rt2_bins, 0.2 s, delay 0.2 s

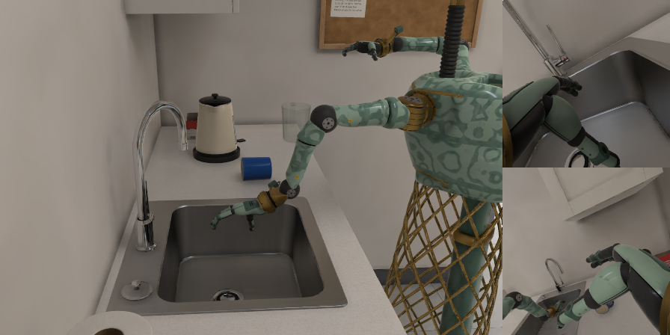R 373 -74 1306, -35 90 -26, 90 40 18, 81, tips 13 -10 103, 18 89 104, 3 90 105. L 406 519 893, 41 12 -90, -44 -84 -31, 81, tips 14 21 98, 18 -100 98, 3 -98 99. Camera -435 1396 1566, 61 -70 -37, -75 -66 0

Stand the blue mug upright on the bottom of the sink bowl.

0 128 128 128 128 128 128 0 128 128 128 128 128 128 128 128 128 131 123 152 141 136 105 0 128 128 128 128 128 128 128 128 128
